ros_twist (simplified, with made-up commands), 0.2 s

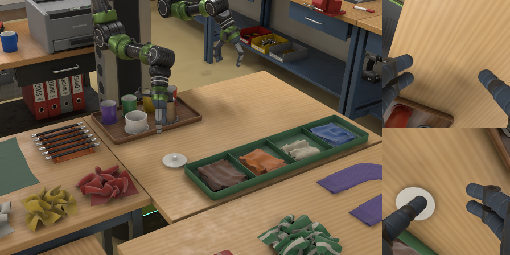R 626 -200 105, -1 0 -100, -84 54 1, 46, tips 0 -32 145, 12 31 147, -12 31 147. L 370 266 157, 0 0 -100, 92 38 0, 78, tips 0 48 145, 12 -47 146, -12 -47 146. Base. Camera 2008 -921 1003, -74 45 -50, 52 86 1

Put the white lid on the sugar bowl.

right_twist: {linear: {x: 0.157, y: 0.014, z: -0.055}, angular: {x: 0.00, y: -0.01, z: 0.34}}
right_gripper: {position: 0.038}
right_thumb: {thumb_x: 0.000, thumb_y: 0.008, thumb_z: 0.000}
right_index: {index_x: 0.000, index_y: -0.003, index_z: 0.000}
right_middle: {middle_x: 0.000, middle_y: -0.003, middle_z: 0.000}
left_twist: {linear: {x: 0.000, y: 0.000, z: 0.000}, angular: {x: 0.00, y: 0.00, z: 0.00}}
left_gripper: {position: 0.078}
left_thumb: {thumb_x: 0.000, thumb_y: 0.000, thumb_z: 0.000}
left_index: {index_x: 0.000, index_y: 0.000, index_z: 0.000}
left_middle: {middle_x: 0.000, middle_y: 0.000, middle_z: 0.000}
cmd_vel: {linear: {x: 0.000, y: 0.000}, angular: {z: 0.00}}
